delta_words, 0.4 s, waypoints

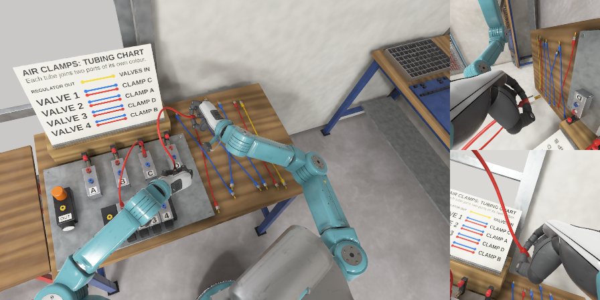R -13 828 599, -60 74 30, -20 -50 84, 2, tips 18 34 106, 19 57 107, 6 45 63. L -51 856 417, -22 58 78, -97 -3 -25, 2, tips 18 -35 106, 19 -57 108, 6 -45 62. Base. Camera 1125, 11 86 50, 99 -12 0

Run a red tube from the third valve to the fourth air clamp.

R right 1 down 1 away 1 tipaway 0 close 2t500508497i502491494m500499500 L right 0 close 2t501491496i501509495m500500500 B486555472
